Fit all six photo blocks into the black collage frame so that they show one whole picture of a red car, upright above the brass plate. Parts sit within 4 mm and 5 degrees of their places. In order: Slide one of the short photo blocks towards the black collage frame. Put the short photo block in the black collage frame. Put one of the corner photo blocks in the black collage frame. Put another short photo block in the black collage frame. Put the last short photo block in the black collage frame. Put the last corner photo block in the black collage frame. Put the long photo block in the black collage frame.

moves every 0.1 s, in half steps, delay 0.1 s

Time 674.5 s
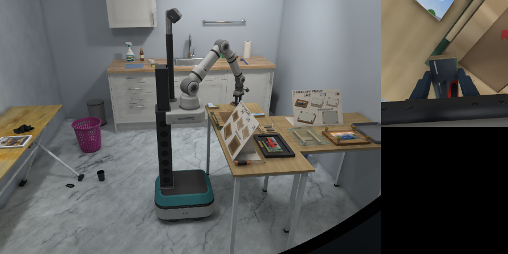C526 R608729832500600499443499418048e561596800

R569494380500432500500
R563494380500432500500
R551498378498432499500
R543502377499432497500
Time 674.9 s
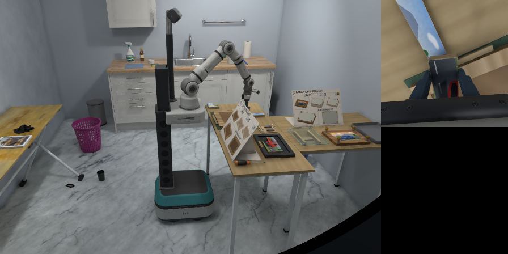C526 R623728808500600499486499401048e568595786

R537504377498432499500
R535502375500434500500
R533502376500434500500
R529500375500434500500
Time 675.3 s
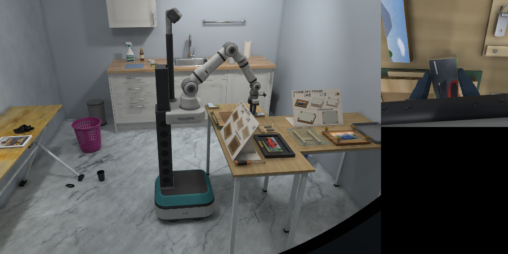C526 R631729784501600500532499405048e573596772

R525502373498432499500
R522504370498432499500
R517504367498432499500
R513500365498432499500
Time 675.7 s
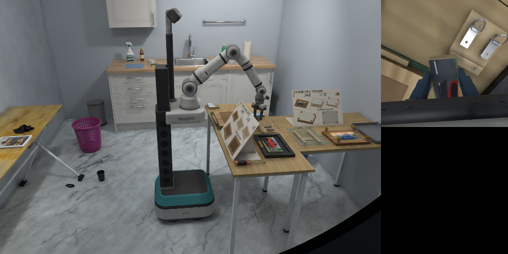C526 R636729759501600501571500430048e576598758

R502498366498434499500
R495496368500434500500
R491496368500434500500
R490500372500436500500
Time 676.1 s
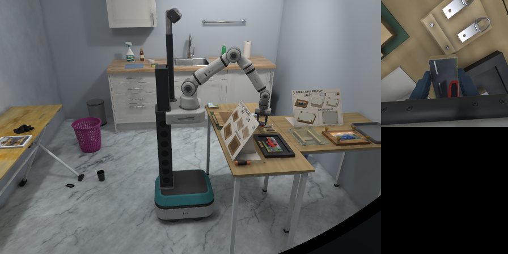C526 R636729732501600501595499470048e576600742

R489512393498446499500
R491526419498460499500
R492530453498476499500
R496524482
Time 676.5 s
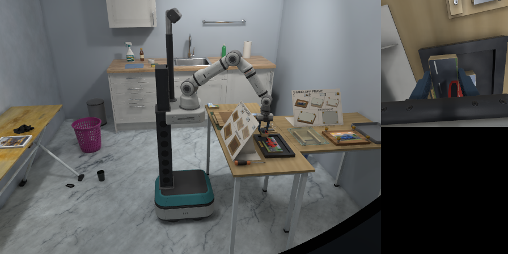C526 R634731711501600502600499507048e576603730

R497512497
hold
hold
hold
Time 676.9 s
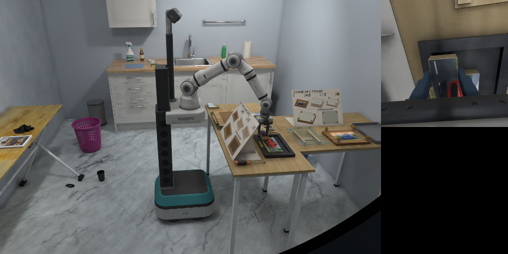C526 R633735708501600501599499511048e576605728

R499498502
R497500501
R496504501
R497508501
R498510499
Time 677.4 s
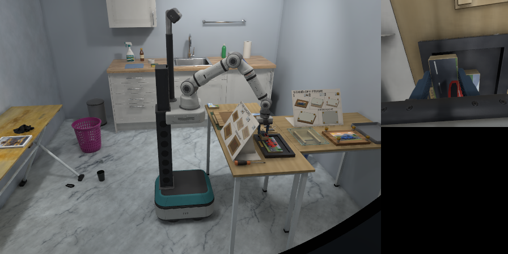C526 R633735708501600501599499511048e576605728

R500510500
R503510497
R505510497
R505510497
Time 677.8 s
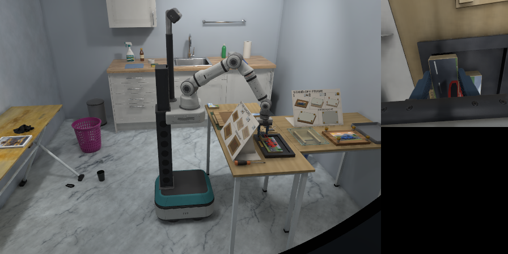C526 R633737708501600501599499511048e577607728

R503510499
R500510500
R500512500
R500512500
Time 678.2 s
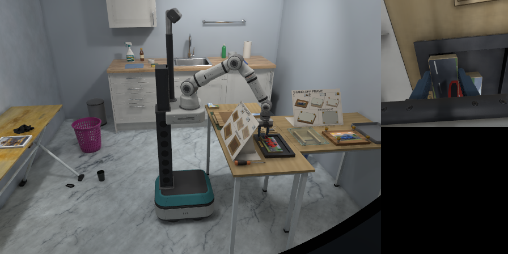C526 R634739708501600501599499511048e578609727

R500512500
R500512500
hold
R500502500
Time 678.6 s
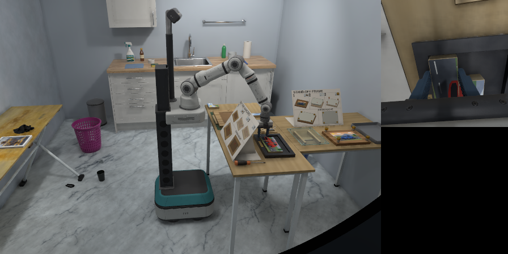C526 R634742708501600501599499511048e579610727

hold
hold
R500500500500500500514
R500500500500500500509
hold
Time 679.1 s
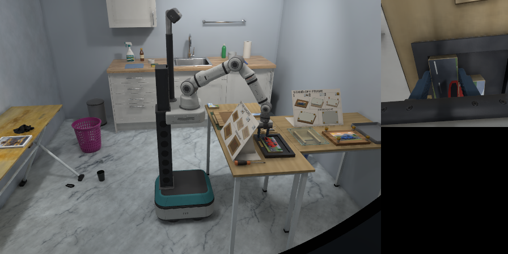C526 R634742708501600501599499511054e579610727

hold
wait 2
R499488502
R499474502500500500540
R500458506500498500540
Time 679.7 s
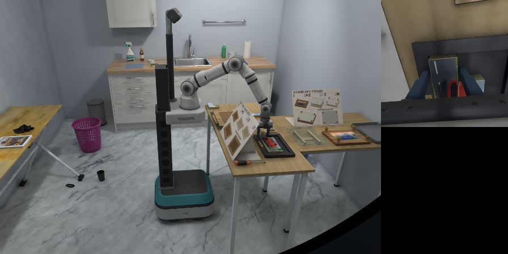C526 R634741708501600501599499511057e579610727

R499454516500496500540
R501462549500488500540
R502478583500480500532
R500492614500474500500
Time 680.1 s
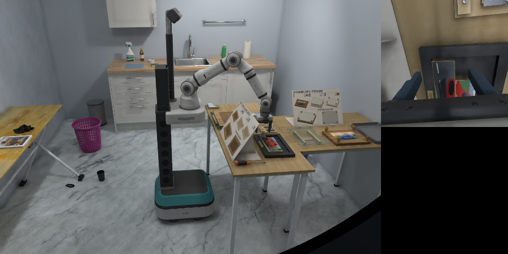C526 R634733717501600501598499519096e576603733

R495496629500470500500
R487498635500468500500
R483498633502466501500
R481500633502468501500
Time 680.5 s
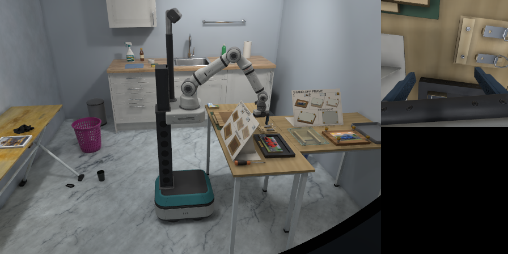C526 R632732740501600501593499537110e577600744

R479502632502468501500
R475504631500468500500
R473504626500468500500
R465504623502468501500
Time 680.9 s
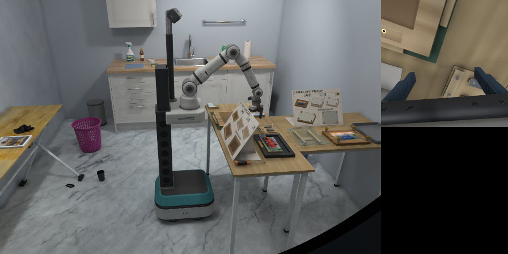C526 R627733766501600501582499557110e576597760

R462502622502466501500
R455500622502466501500
R450498625500468500500
R445500621500468500500
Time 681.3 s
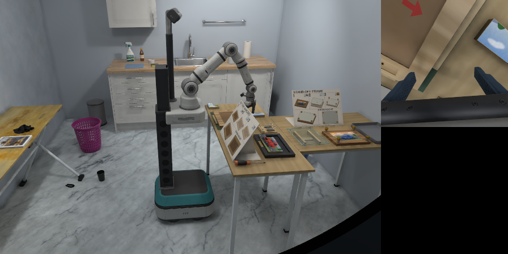C526 R619733791500600501566499575110e572596775

R442500618502468501500
R436496616502468501500
R428494615502468501500
R420494613500468500500
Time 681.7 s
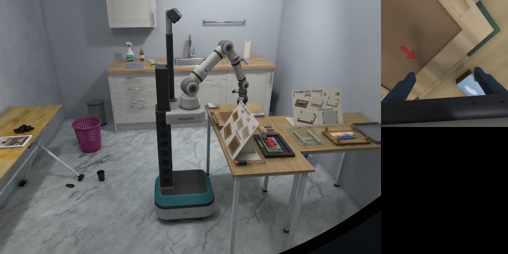C526 R604733817500600501546499589110e563594793

R420496608500468500500
R416498601502468501500
R412502593502468501500
R408504592502468501500
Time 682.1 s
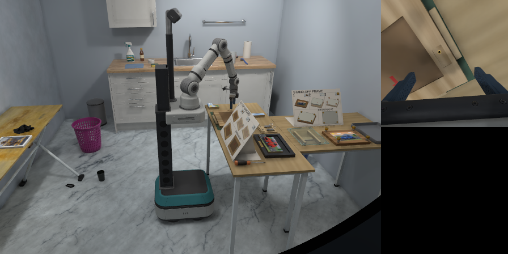C526 R589733835500600501527499596110e556593803

R406504593502468501500
R399502595499466502500
R392498591499466502500
R389496585502468501500
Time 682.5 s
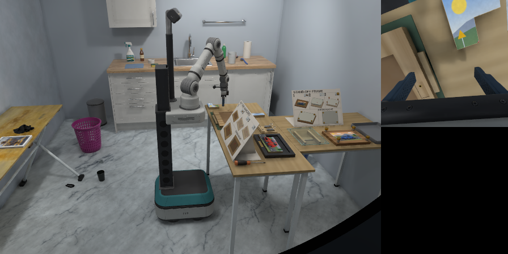C526 R569733854499600500504500600110e544593815

R391500573502470501500
R410510556502474501500
R434520541499482502500
R465524522499490502500
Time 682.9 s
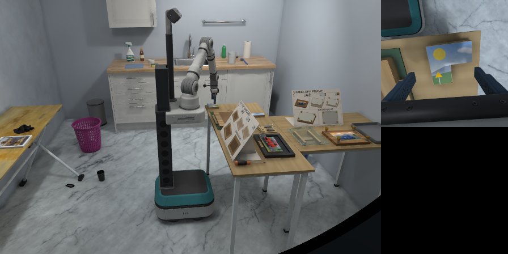C526 R549734867499600501484499599110e531594824

R486520510
R497512501
R500504500502500501500
hold
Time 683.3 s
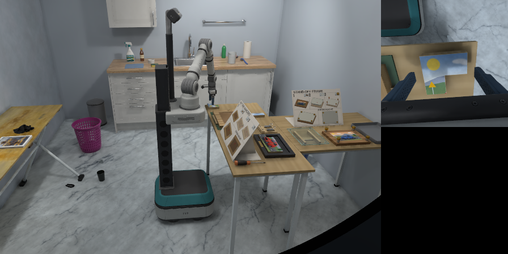C526 R546738869499600500481499598110e529597828

hold
R501508498
R503518499
R504526499
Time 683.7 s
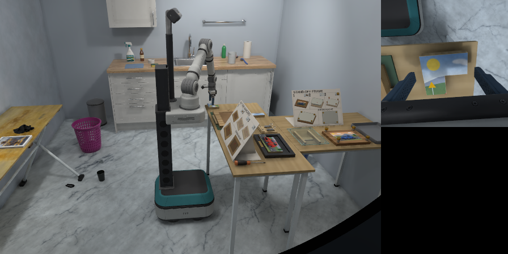C526 R546739869498600501481499598110e530597828

R506528502
R502528501
R499524502
R497516501
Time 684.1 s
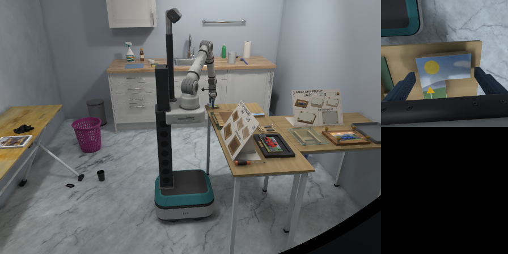C526 R547745869498600501481499598110e532602831

R499508502
hold
hold
R500500500500500500460
R498500499500500500460
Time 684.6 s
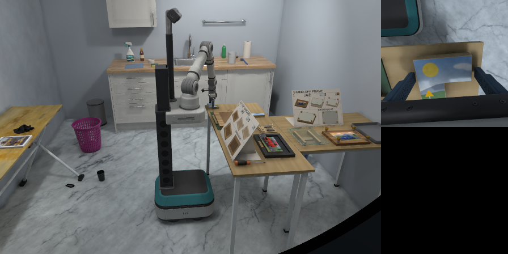C526 R546746869498600501481499598110e532603832

R498500499500500500460
R500498500500500500460
R500498500500500500460
R500498500500500500490
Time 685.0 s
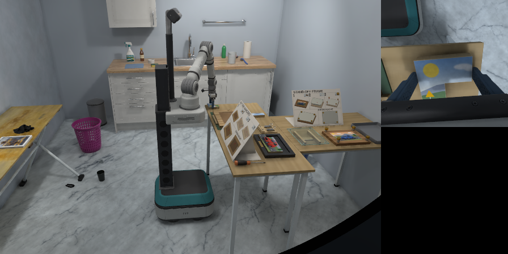C526 R546746869498600501481499598099e532603832

R500500500500500500490
R500500500500500500490
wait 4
R499488497
R499472497
R498442499
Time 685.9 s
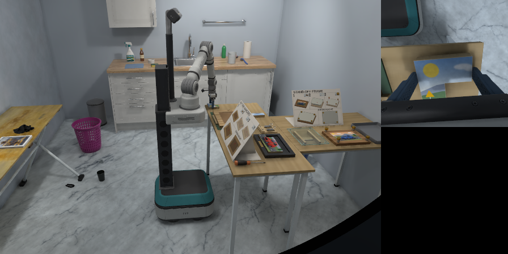C526 R546745869498600501481499598099e531603832

R499422497500502500500
R508426488500508500500
R524446472500518500500
R552474450498532499500
